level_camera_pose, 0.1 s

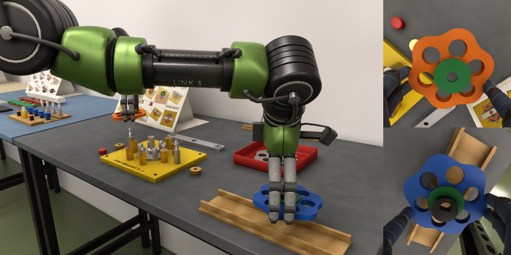R 140 282 507, 0 100 0, -17 0 -99, 101, tips 0 -58 146, 12 60 147, -12 59 147. L -207 251 1042, 0 100 0, 3 0 100, 100, tips 0 59 146, 12 -58 146, -12 -57 146. Base. Camera 1202, -1 29 96, 100 4 0
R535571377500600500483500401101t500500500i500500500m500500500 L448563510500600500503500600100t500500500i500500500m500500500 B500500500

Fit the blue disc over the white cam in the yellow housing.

R524568391499600500506500400086t500517501i500486501m500485501 L448563510500600500503500600085t500481502i500516501m500513501
